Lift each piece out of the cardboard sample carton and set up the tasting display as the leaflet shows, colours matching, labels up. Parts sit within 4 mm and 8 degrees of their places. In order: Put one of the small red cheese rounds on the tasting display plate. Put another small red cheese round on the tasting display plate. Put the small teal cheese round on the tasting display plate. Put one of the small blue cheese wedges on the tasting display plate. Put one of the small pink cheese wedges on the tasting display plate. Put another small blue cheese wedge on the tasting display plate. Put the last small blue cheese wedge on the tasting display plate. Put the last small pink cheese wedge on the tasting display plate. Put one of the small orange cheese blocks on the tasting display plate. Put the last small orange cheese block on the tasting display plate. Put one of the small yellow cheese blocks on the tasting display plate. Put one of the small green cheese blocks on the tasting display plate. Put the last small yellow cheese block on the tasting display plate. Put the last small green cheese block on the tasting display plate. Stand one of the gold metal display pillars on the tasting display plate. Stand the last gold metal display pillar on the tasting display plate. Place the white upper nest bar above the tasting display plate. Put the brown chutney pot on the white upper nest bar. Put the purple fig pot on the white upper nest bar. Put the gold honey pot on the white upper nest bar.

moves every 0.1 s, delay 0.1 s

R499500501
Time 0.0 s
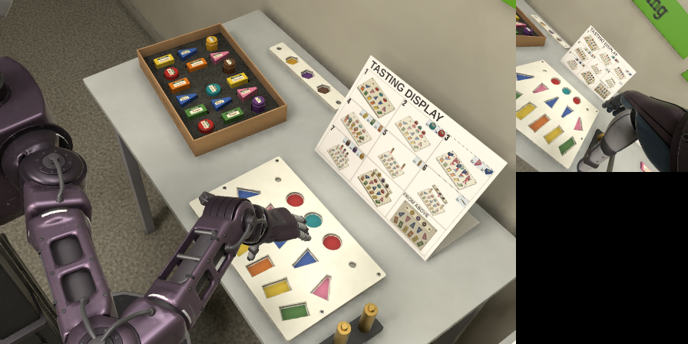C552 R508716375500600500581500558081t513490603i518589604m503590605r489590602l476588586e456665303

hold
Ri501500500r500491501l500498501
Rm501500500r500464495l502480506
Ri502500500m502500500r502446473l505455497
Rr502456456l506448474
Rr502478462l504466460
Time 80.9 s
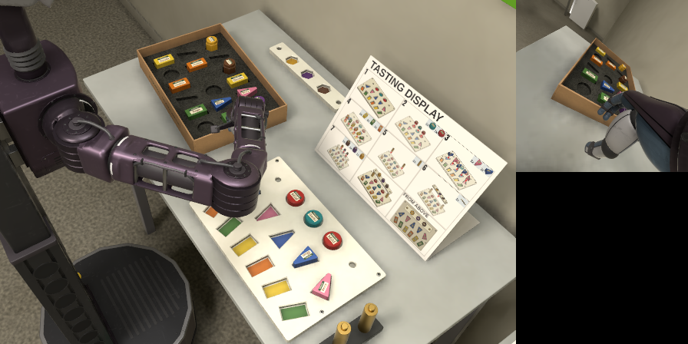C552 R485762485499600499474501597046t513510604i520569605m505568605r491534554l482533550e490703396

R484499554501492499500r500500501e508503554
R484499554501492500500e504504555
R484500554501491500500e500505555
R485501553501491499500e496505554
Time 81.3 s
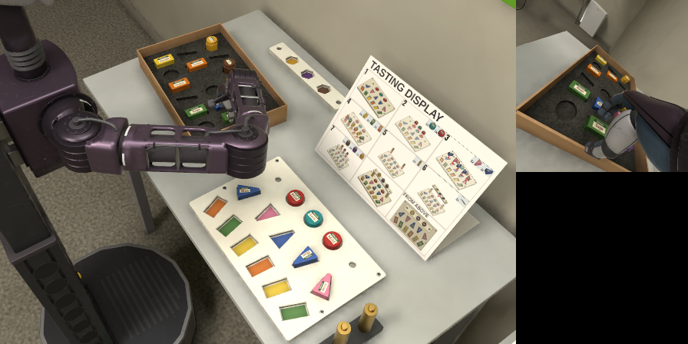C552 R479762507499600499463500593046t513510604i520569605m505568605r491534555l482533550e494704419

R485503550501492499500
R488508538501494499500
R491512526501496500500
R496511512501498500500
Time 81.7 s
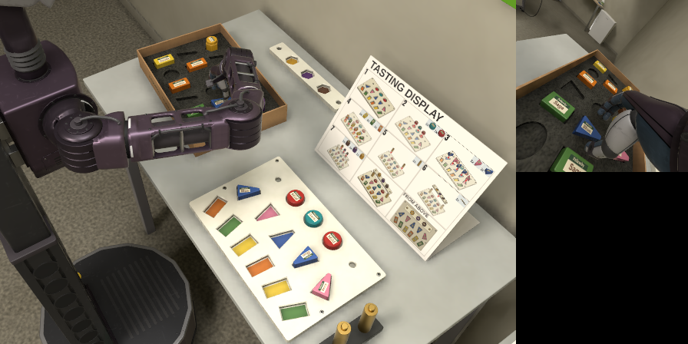C552 R474765526500600500453500588046t513510604i520569605m505568605r491534556l482533550e490709442

R498508504
R499504500
R499502500500500499500
hold
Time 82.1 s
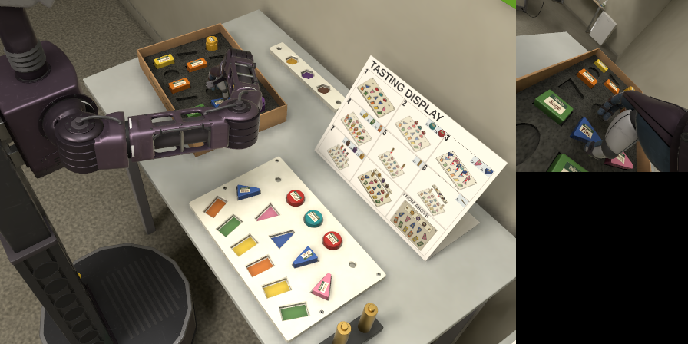C552 R473768527500600500452500588046t513510604i520569605m505568605r491534556l482533550e490710443

hold
hold
R498510500t500504500i500498500m500498500
R498521500t500510499i500495500m500496499r500500498l500500499
R498522500t500504500i500498500m500498500r500500499l501500500
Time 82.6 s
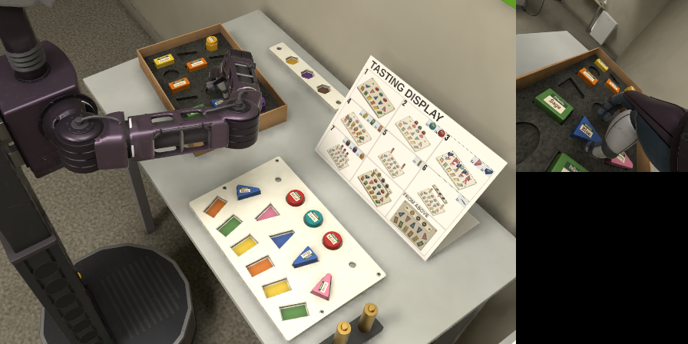C552 R473769527500600500452500588045t513510604i520569605m505568605r491534556l482533550e489711444

R499515500t500499500m501500500r500500501
R499508500r500500501l500500501
Rm500501500
hold
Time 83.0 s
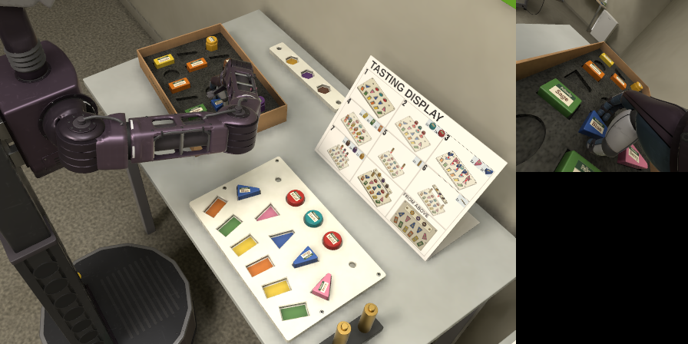C552 R473776527500600500452500588040t513513604i520566605m506566605r491534556l482533550e488716444

hold
Rt500512500i500488500m500488500
R499498500
Rt500508500i500491500m500491500
Rt501505499i499498499m500499499r500500499l500500499
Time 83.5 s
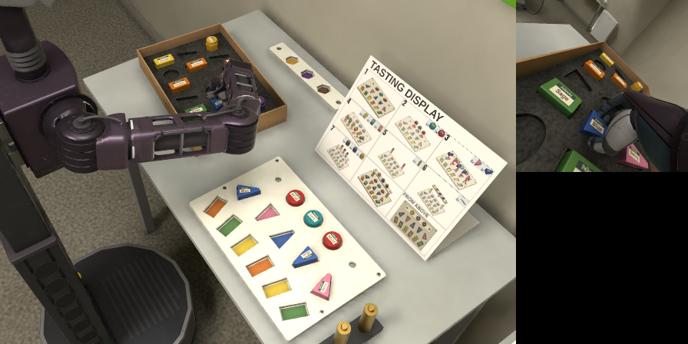C552 R473776527500600500452500588026t512520604i520559606m505558605r491534556l482533550e488716444

Rt501511497i499495498m500499498r500500497l501500498
Rt502516495i499492497m500496497
R498497500l501501498
R498494500t502515496i499489498m500493499r500500498l501500498
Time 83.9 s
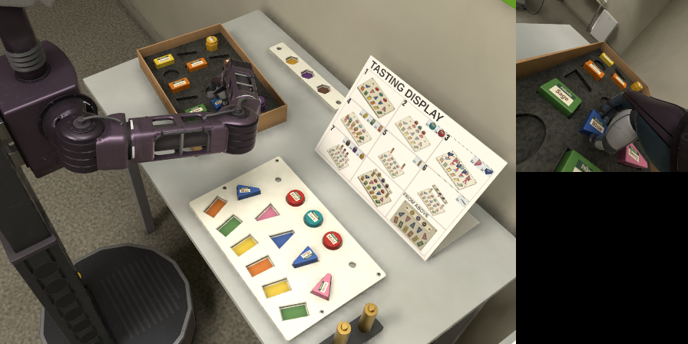C552 R474776527500600500452500588022t513523604i520560605m505556604r492534553l482533548e489715444

R498483500r500500498e502488500
R499473498r500500498l500500498e504482497
R505466485m499494498r500500498l500500498e508479484
R510468470500499500500e511480467
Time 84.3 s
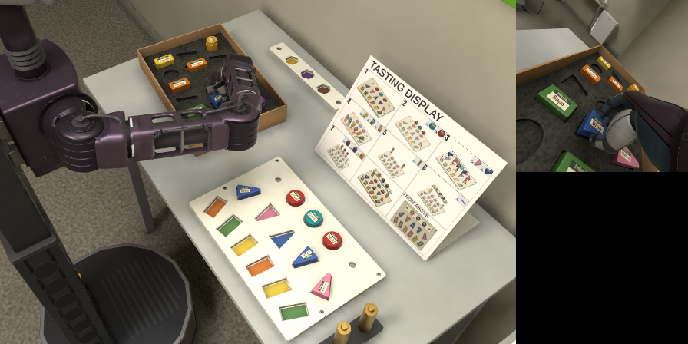C552 R474770527500600500452500588022t512522604i520559605m506555605r492534551l483533546e489711443

R516477456r500500498l500500498
R519489449
R521496446499498501500
R519500446r500501499l500501499e499501448
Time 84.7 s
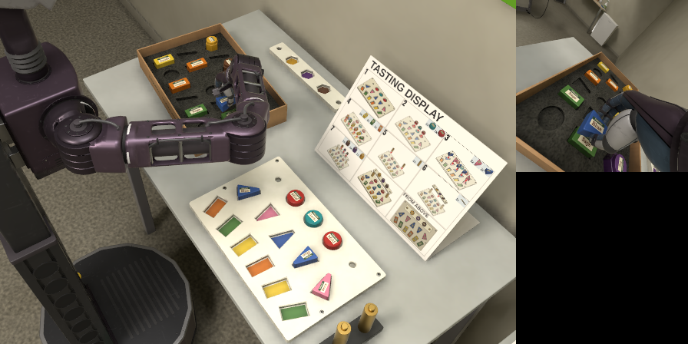C552 R481760508501600501451500587022t512522604i520559605m505555605r492533549l482533544e494706421

R520501445499498500500e496499449
R520500445e493498450
R520501446500499500500e490501452
R520500446500498500500r500501499l500501499e488499456
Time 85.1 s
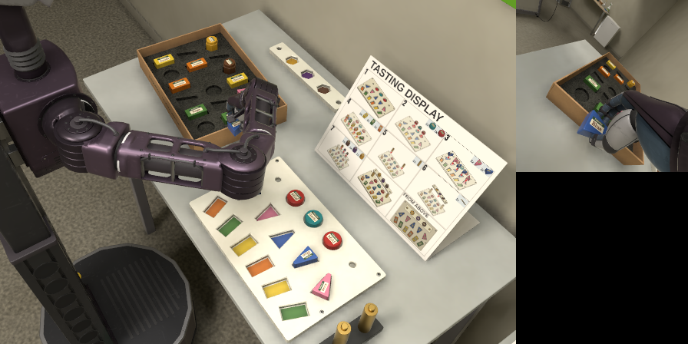C552 R489760488500600500449500586022t512522604i520559605m505555605r492534548l482534543e492706405

R520500446
R520499446499499500500
R520499446499499500500
R520500446499498500500
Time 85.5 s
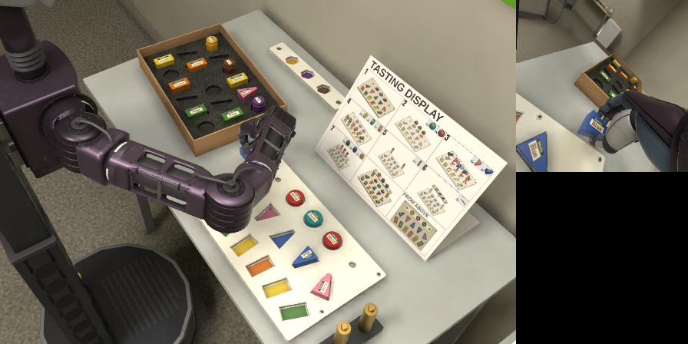C552 R498760463500600501448500585022t512522604i520559605m505555605r492535547l482535543e484705384

R521500446
R520500447
R520500447499499500500
R520503447
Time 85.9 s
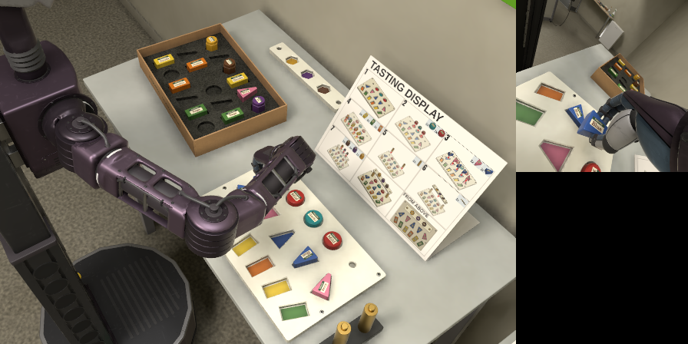C552 R506760444500600501446500584022t512522604i520559605m505555605r492535547l482535543e479705376

R519512451499498500500
R517522457
R511527471
R505527486499499500500e504503505
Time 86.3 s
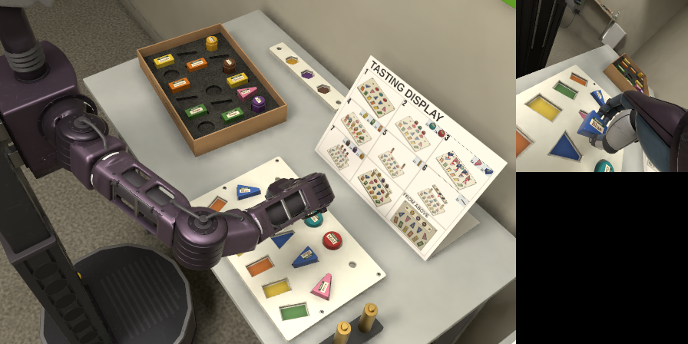C552 R515766421500600501445500583022t512522604i520559605m505555605r492535547l482535543e476706371

R501519497e503502505
R500511500
R499507501
R499505501
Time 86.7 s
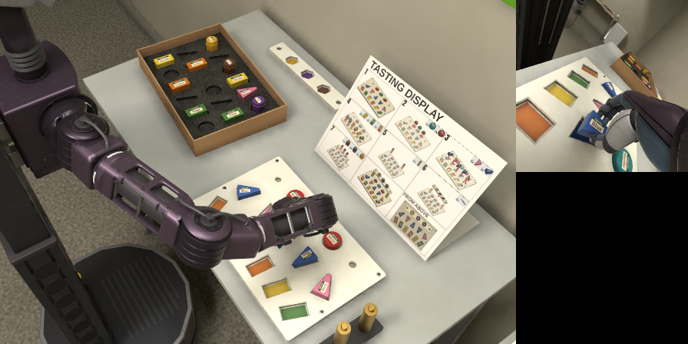C552 R516774419500600500444500583022t512522604i520559605m505555605r492535547l482535543e477707372

R499503501
hold
hold
hold
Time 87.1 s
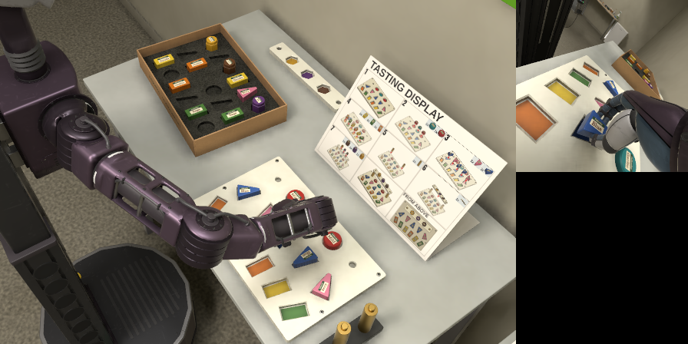C552 R516775419500600500444500583022t512522604i520559605m505555605r492535547l482535543e477708373

R500504500499501501500
R501510501499501502500
R500513501
R499512501
R499507500
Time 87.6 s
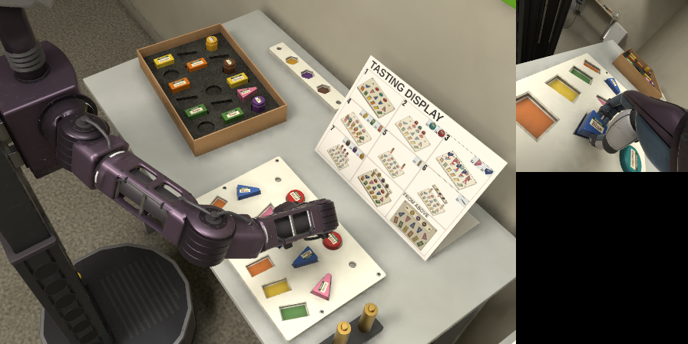C552 R516779419498600499445500583022t512522604i520559605m505555605r492535547l482535543e478709375

hold
hold
Rt501512497i499492498m500496498r500501500
R499499501t500504499i500497499m500499499
Rt500499500i500501500m500501500r500499500
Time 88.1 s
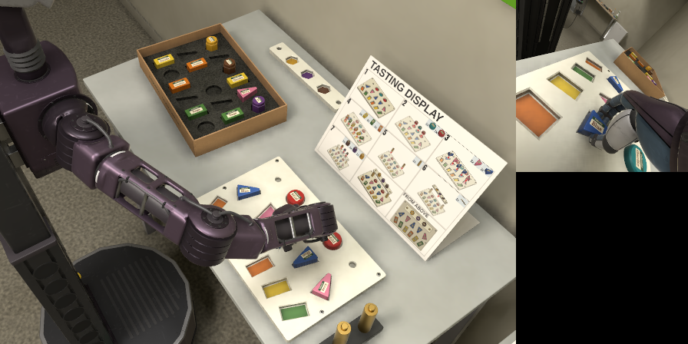C552 R516781419498600499445500583022t512522604i520559605m505555604r492536547l482535543e479710375

R499497501t500497500i500503500m500503500r500499500
R499487501t500495500i500505500m500505500
R499475502t500488500i500511500m500512501r500500503l500499503
R497464510t500490500i500507500r500499503
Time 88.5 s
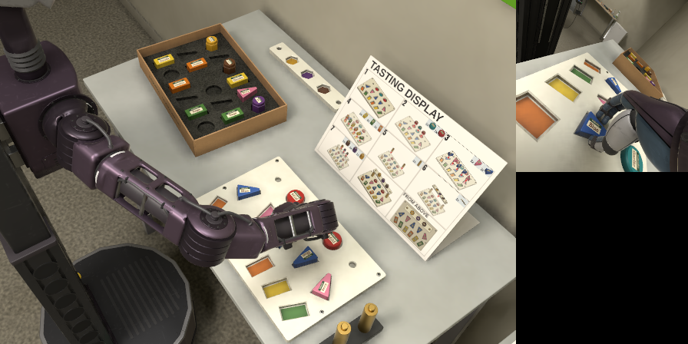C552 R516777419498600499445500583030t512518604i520563605m505559604r492535547l482535543e478709375

R495460521500501500500t500494500r500499506l501499505
R492467536l500499502
R490480546l500500501
R489491553500501500500r500500502l500500501e513497518
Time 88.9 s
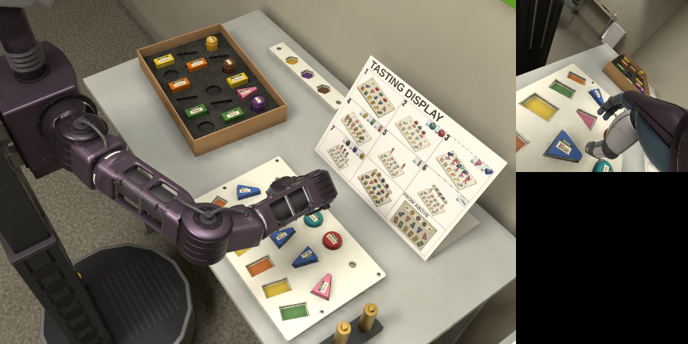C552 R514763430499600499445500584046t512510604i520569605m505569605r492534553l482533547e478705373

R488497554
R488499555501501500500r500500502
R488500554501501500500l501499502
R488500554
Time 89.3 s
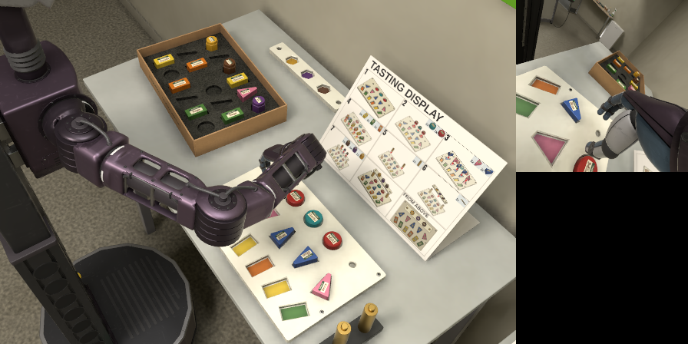C552 R509762452498600499446500584046t512510604i520569605m505569605r492534555l482533548e484705382

R488500554500501499500l500500502
R488499553e513500535
R488499553501501499500e512500538
R488499555501502500500e510500540
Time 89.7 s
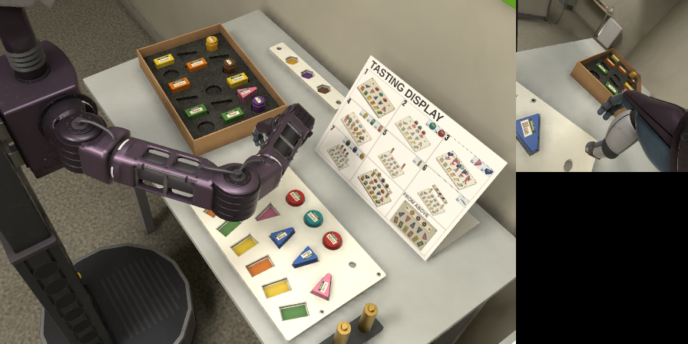C552 R504762477499600499447501585046t512510604i520569605m505569605r492534556l482533550e491706401

R488500554501502500500e508500542
R487499554
R488499553501501499500
R487500554
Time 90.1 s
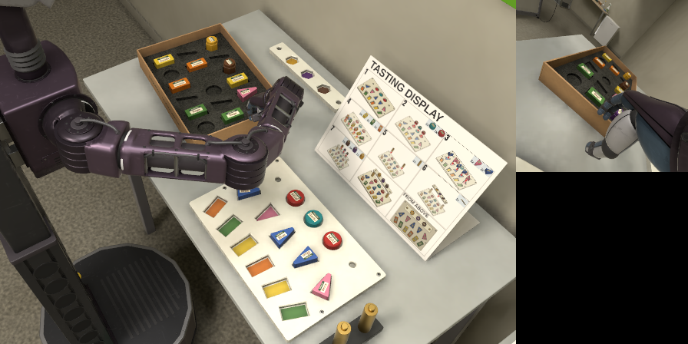C552 R500762499499600499449500586046t512510604i520569605m505569605r492534556l482533550e493707419

R488499554501501499500
R488499553
R488499553500501499500e489500549
R488501552500501499500e485500550
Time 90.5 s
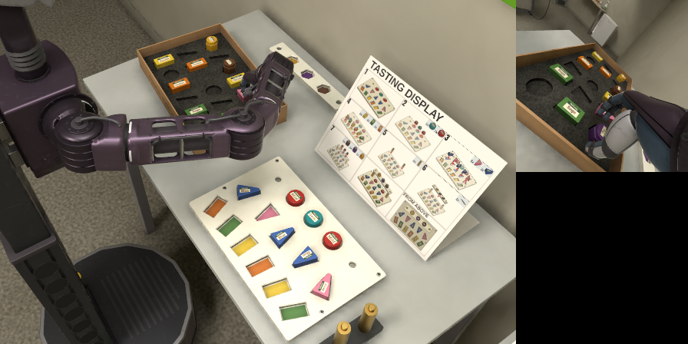C552 R495762521499600499450500587046t512510604i520569605m505569605r492534556l482533550e491708440

R489503550501501499500e482502551
R491508539501501499500e482507539
R494512525
R497511512
